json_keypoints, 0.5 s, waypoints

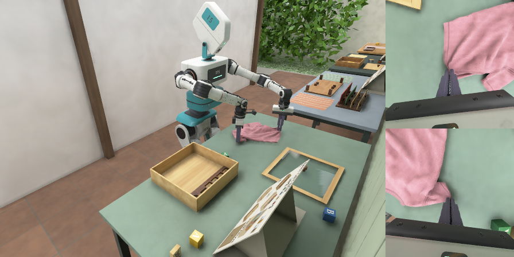R 417 -123 25, 1 -2 -100, 53 -85 2, 2. L 563 176 34, 0 1 -100, -92 -38 0, 3. Base. Camera 1051 -1226 801, -60 64 -48, 74 67 -3
{"right": {"points": [416.6, -120.8, 145.5, 411.5, -113.3, 25.3, 423.1, -132.2, 25.7]}, "left": {"points": [563.9, 174.8, 153.9, 552.5, 171.1, 33.9, 574.1, 180.1, 33.8]}, "base": [0.0, 0.0, 0.000]}

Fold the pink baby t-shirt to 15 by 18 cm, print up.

{"right": {"points": [417.0, -120.4, 145.2, 412.5, -113.9, 25.0, 423.0, -130.9, 25.4]}, "left": {"points": [574.9, 176.5, 153.9, 564.8, 174.2, 33.8, 584.8, 181.5, 33.9]}}
